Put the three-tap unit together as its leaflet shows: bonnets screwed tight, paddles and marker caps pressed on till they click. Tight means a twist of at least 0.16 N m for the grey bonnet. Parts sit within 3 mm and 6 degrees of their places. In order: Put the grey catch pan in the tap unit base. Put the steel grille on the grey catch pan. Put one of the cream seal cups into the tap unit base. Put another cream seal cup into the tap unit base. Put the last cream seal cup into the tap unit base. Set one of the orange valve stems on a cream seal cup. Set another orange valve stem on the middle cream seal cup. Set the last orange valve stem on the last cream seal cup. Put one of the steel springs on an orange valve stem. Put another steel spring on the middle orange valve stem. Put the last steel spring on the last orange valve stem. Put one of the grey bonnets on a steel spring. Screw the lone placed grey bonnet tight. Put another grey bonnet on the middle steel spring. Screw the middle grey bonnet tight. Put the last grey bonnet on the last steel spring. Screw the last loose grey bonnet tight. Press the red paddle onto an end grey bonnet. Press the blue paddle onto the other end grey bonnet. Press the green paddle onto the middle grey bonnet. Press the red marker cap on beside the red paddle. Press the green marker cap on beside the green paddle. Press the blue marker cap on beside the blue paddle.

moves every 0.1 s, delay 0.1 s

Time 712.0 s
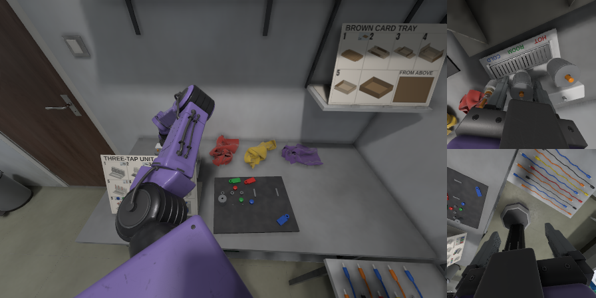C546 R593576246500600499559499419094e576516163 L433663399500600500417500556051e481560350 E553545

hold
hold
L500500500500508500500
L500500500500521500500e501501500
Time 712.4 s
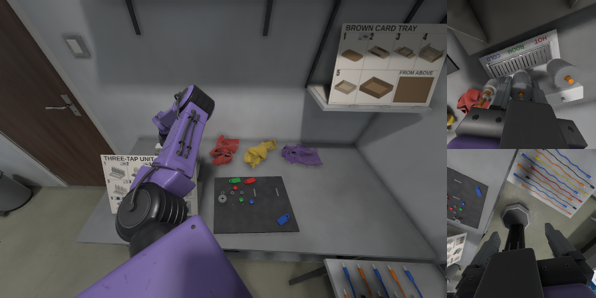C546 R593576246500600499559499419094e576516163 L433663399500600500417500555040e481560350 E553545

L500500500500537500490
L500500500500551500500
L500500500500560500500e496496500
L500500500500564500500
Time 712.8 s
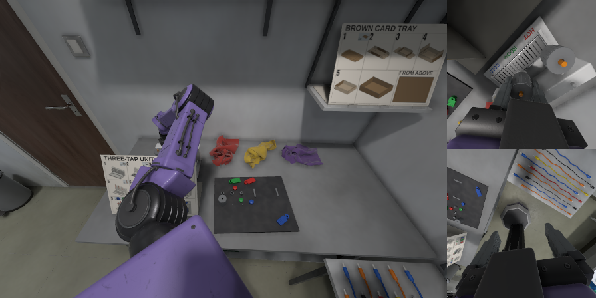C546 R593576246500600499559499419094e576516164 L433663399500600500461500592040e480559350 E553545

L500500500500566500500
L500500500500566500500e494494499
L500500500500566500500
L500500500500565500500e494495499
